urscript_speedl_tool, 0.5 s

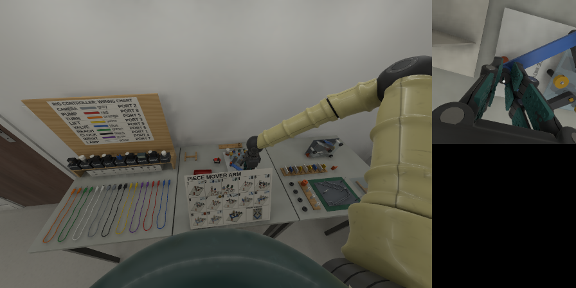R 194 736 502, 0 100 0, -12 0 99, 16. Base. Head -5 45. Camera 836, 0 71 71, 100 0 0

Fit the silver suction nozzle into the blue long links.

speedl(in_tool([-0.001, -0.002, 0.000, 0.00, 0.00, 0.00]), a=5)
rq_move(183)
set_base([0.000, 0.000, 0.000])
set_head([0.00, 0.00])
